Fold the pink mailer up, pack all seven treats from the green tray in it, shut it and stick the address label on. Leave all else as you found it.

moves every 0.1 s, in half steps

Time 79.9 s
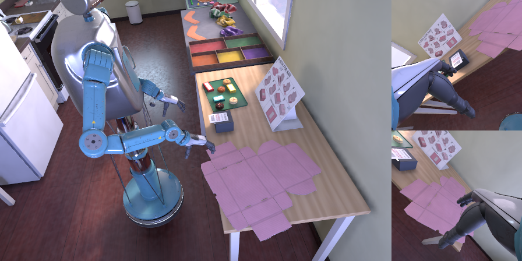C544 R482725440500600500596500527096t515488623i521606624m504606625e394662404 L444743535500600500404500474096t515512623i521394624m504394625e367696580

hold
R501486516502488500500 L501480526500512498500
R504462540504468497500 L503450567499532496500
R503448558504454497500 L507430595497546496500
R503448565504450497500 L510422602497552496500e510472645
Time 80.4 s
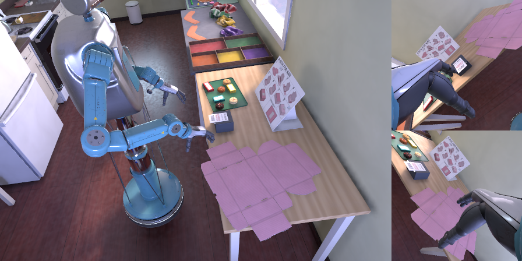C544 R483717449501600502587498549096t515488623i521606624m504606625e400655400 L445732549502600499400502498096t515512623i521394624m504394625e366695595

R503448567504450497500 L512420604497552496500e518454651
R505446566505450497500 L511416606499550496500e516434652
R503444565506450499500 L511416606499550496500
R500444563506450499500 L513420606497550496500
R502446561505450497500 L513424606497550496500
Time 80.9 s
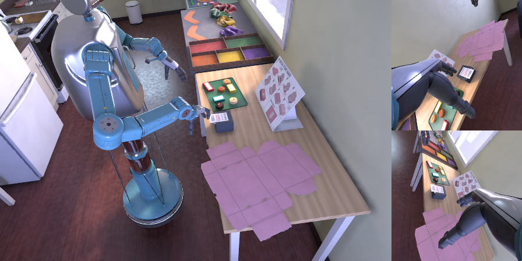C544 R483702466502600506555494583096t515488623i521606624m504606625e415643398 L449710577506600496410507544096t515512623i521394624m504394625e370676634

R502450561505450497500 L509424606497550496500
R502448563505450497500 L507422609497550496500
R505444564505450497500 L506418611497548496500
R505444564504450499500 L507420609495548497500e496436531
R505446564504450499500 L511422604495548497500e511462516
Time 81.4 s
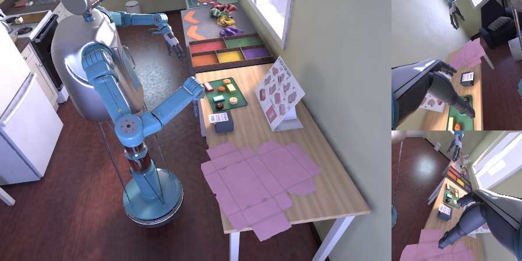C544 R484688484500599511511489599096t515488623i521606624m504606625e429653407 L450690605506599491440511579096t515512623i521394624m504394625e368649653

R503458548504464497500 L509442574497538496500
R502480520502484498500 L505472534498518498500
R498496502
hold
L500500500
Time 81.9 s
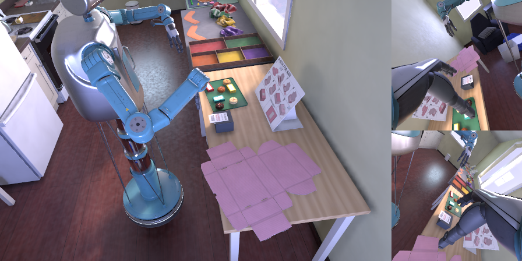C544 R484684488500599512499488599096t515488623i521606624m504606625e436655413 L451684612507599489450513586096t515512623i521394624m504394625e370647654

B501498499
B505492495
B511484490
B516476486
B521469482
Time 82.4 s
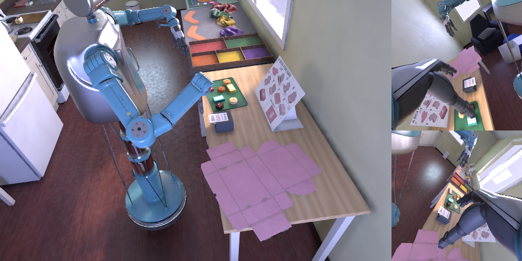C544 R489684480501599512502488599096t515488623i521606624m504606625e438655407 L459684605506599489452513587096t515512623i521394624m504394625e379647649

B525463478
B528457474
B530452471
B533448469
B535445468
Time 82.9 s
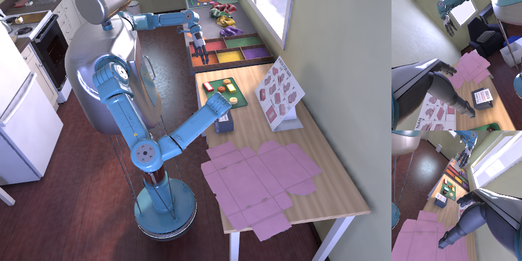C544 R507684444502599512514488598096t515488623i521606624m504606625e447655380 L492684572505599488463513592096t515512623i521394624m504394625e414647628

B536444467
B536444466
B535444466
B534446468
B533449470
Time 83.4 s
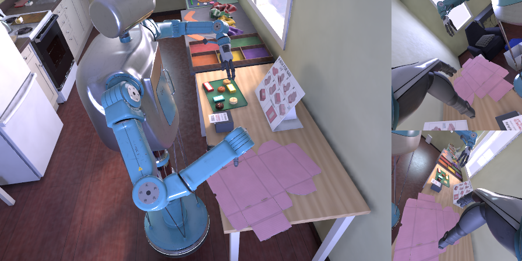C544 R523684402503599512526488596096t515488623i521606624m504606625e455655347 L524684531503599488475512596096t515512623i521394624m504394625e453647596

B531453471
B527457474
B524463478
B520470482
B515477486
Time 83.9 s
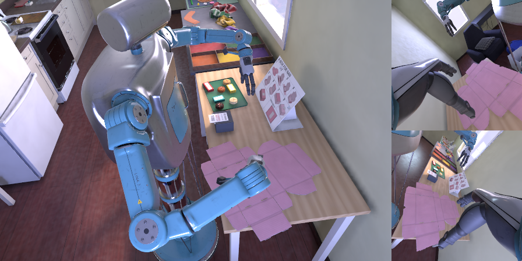C544 R530684373504599512535488593096t515488623i521606624m504606625e458655322 L542684500502599488483512598096t515512623i521394624m504394625e479647570

B510485491
B505493496
hold
hold
hold
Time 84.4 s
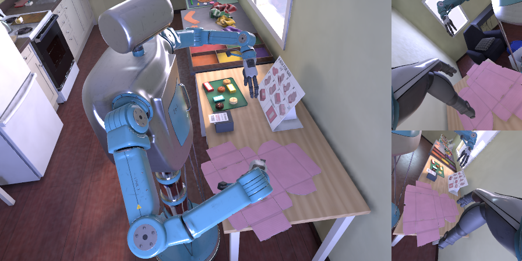C544 R530684370505599511536488593096t515488623i521606624m504606625e458655317 L544684497502599488484513598096t515512623i521394624m504394625e484647565

hold
hold
hold
hold
hold
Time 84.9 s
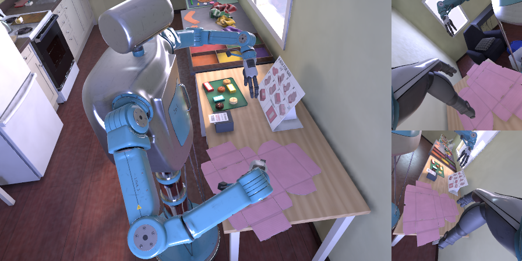C544 R530684369505599511536488593096t515488623i521606624m504606625e458655317 L544684497502599488484513598096t515512623i521394624m504394625e484647565

R500502500 L500502500
R500508500e500508500 L500508500e500510500
R500516500e500516500 L500516500e501522497
R500522500e500524500 L500522500e501530497
R500528500e500530500 L500528500e502534499
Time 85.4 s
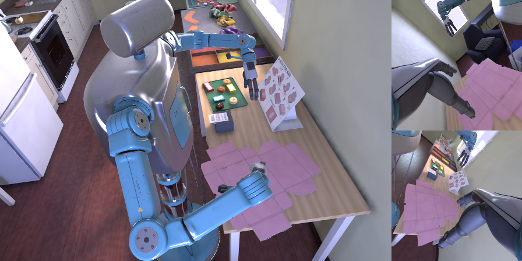C544 R530688369505599511536488593096t515488623i521606624m504606625e458658317 L544688497502599487484513598096t515512623i521394624m504394625e483651565

R500536500e500538500 L500536500e502540499
R500542500e500542500 L500542500e502546499
R500548500e500546500 L500548500e499548498
R500554500e498548501 L500554500e499550498
R500550500e500546500 L500550500e499548498
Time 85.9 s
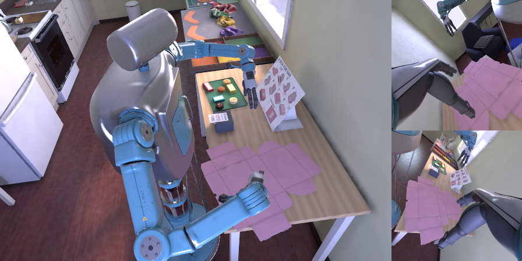C544 R530701369504599511536488593096t515488623i521606624m504606625e458670317 L544701497502599488484513598096t515512623i521394624m504394625e483663565

R500544500e502542499 L500544500e502546499
R500542500e502542499 L500542500e502544499
R500540500e502540499 L502540499e503542501
R500540500e502540499 L500540500e503542501
R502542499e502542499 L500542500e501544502
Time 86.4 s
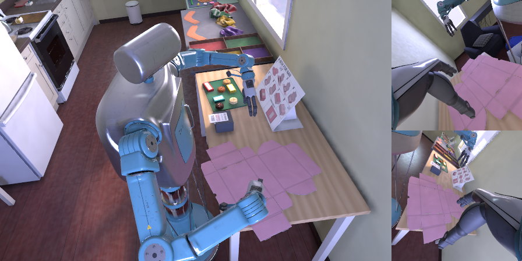C544 R530712369504599511536488593096t515488623i521606624m504606625e458681317 L544712497502599488484513598096t515512623i521394624m504394625e483675565

R500546500e502544499 L500546500e501544502
R500542500e502542499 L501542502e503544501
R500538500e503540498 L500538500e503542501
R500542500e502540496 L500542500e503542501
R500546500e501542497 L500548500e501544502
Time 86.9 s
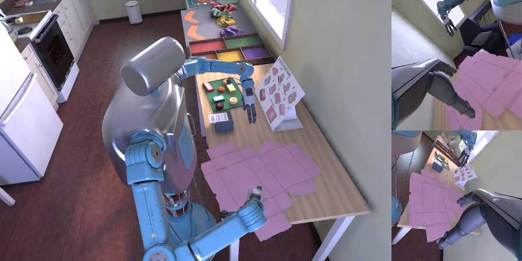C544 R530724369504599511536488593096t515488623i521606624m504606625e458693316 L544724497502599488484513598096t515512623i521394624m504394625e484687565

R500546500e502542499 L500544500e501544502
R500542500e503540498 L500540500e503540501
R500540500e502540496 L500540500e504538502
R500542500e502542496 L500544500e504542502
R500546500e502542496 L500546500e503544501
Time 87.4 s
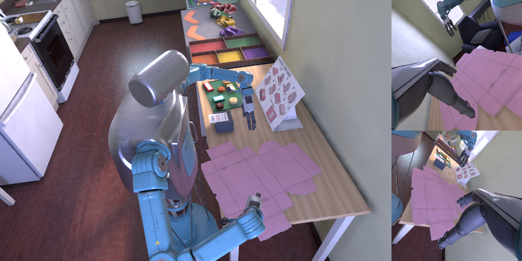C544 R530734369504599511536488593096t515488623i521606624m504606625e458704315 L544734497502599488484513598096t515512623i521394624m504394625e484698566

R500544500e502540496 L500544500e503542501
R500542500e502540496 L500542500e504540502
R500544500e502542496 L500544500e504542502
R500544500501500502500e502542496 L500544500e504542502
R500544500e502540496 L500542500e502540503
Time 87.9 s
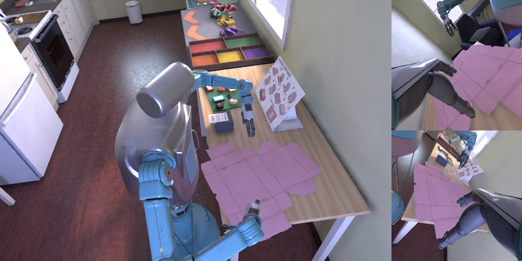C544 R530747369504599512536488593096t515488623i521606624m504606625e458715314 L544747497502599488484512598096t515512623i521394624m504394625e485710566

R500542500e502538496 L500542500e502538503
R500540500e502536496 L500542500e504538502
R500542500e501536494 L500542500e504538502
R500544500e501538494 L500542500e503538505
R500544500e501540494 L500544500e503538505
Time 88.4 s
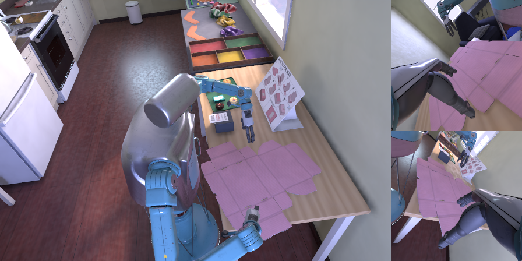C544 R530759369504599512536488593096t515488623i521606624m504606625e459725313 L544759497502599488484513598096t515512623i521394624m504394625e485720568

R500542500e501538494 L500544500e503536505
R500542500e501536494 L500542500e503536505
R500540500e501536494 L500540500e503536505
R500536500e503534493 L500536500e503532505
R500532500e502530492 L500530500e504528507
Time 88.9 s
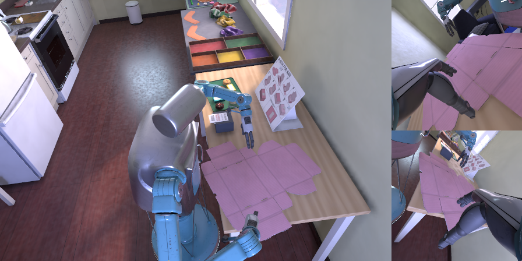C544 R530769369504599512536488593096t515488623i521606624m504606625e459735311 L544769497502599488484513598096t515512623i521394624m504394625e486729569

R500524500499500498500e501522494 L498524501e503522505
R500516500e500514496 L498516501e501516502
R499508498e499506498 L500508500
R498504501 L500504500
hold
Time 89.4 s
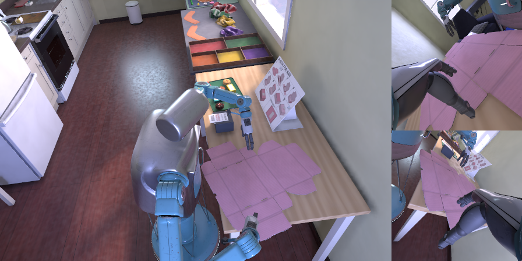C544 R530772369505599511536488593096t515488623i521606624m504606625e459739310 L544772497502599488484513598096t515512623i521394624m504394625e486733570

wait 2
E501500
E516497
E545491
E578484
E604479
